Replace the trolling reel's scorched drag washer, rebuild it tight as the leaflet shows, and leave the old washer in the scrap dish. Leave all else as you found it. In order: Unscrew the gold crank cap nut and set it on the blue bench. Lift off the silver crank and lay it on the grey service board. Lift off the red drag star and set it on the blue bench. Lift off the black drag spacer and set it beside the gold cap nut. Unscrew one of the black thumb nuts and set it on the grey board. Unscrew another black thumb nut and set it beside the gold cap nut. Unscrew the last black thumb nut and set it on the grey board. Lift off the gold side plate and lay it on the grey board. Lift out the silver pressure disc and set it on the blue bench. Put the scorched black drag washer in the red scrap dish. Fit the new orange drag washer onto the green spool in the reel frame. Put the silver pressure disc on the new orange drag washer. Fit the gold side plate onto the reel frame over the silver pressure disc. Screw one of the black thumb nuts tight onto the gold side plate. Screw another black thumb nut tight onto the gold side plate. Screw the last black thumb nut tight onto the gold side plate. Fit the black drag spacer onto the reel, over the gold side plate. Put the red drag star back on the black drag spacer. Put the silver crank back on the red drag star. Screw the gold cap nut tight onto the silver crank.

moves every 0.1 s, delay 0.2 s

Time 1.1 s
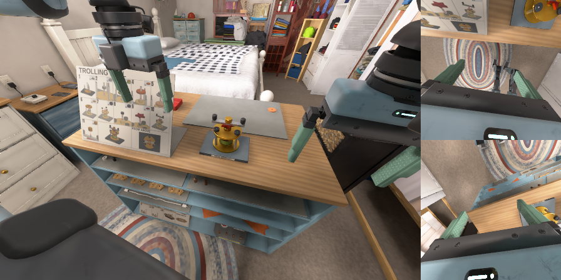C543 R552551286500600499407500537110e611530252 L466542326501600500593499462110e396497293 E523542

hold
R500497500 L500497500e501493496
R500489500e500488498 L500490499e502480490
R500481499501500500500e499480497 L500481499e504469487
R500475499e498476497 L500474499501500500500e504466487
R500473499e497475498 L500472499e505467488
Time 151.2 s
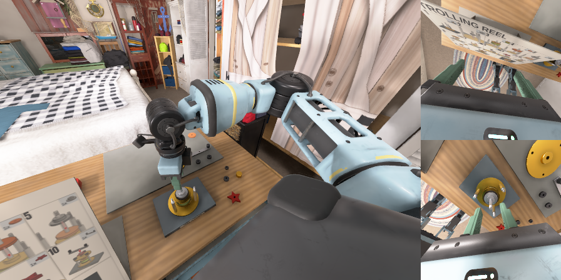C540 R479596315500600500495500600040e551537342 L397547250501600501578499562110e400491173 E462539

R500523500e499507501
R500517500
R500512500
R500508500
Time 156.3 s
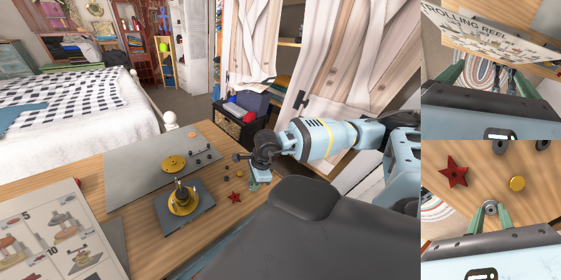C540 R545626332500600500495500600038e618551319 L397546250501600501578499562110e401491173 E462539

hold
R500495499
R499488499
R496477499
R493467498
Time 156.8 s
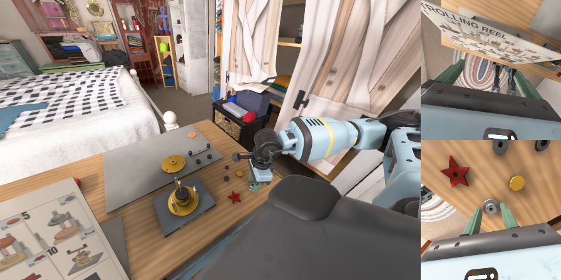C540 R544625331500600500495500600042e618551319 L397546250501600501578499562110e401491173 E462539

R490458497
R488453496500500500504
R483453496
R477456494
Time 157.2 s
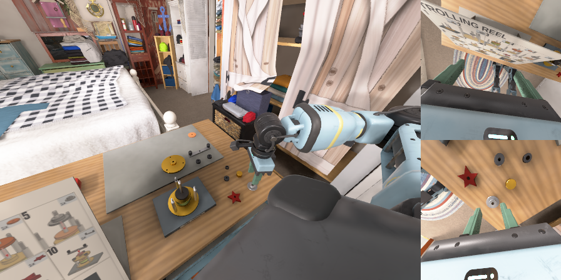C540 R541609331500600500495500600042e618549320 L397546250501600501578499562110e401491173 E462539

R466468491e467487527
R456481489499500500504
R451491488
R450498487499500500503
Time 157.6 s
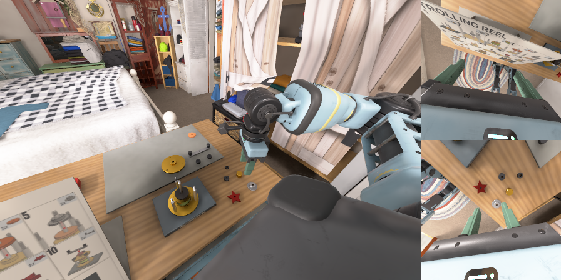C540 R529593327500600500495500600050e608545327 L397546250501600501578499562110e401491173 E462539

R450501487500500500500
R449501487500500500503e443492517
R449501487
R450502488
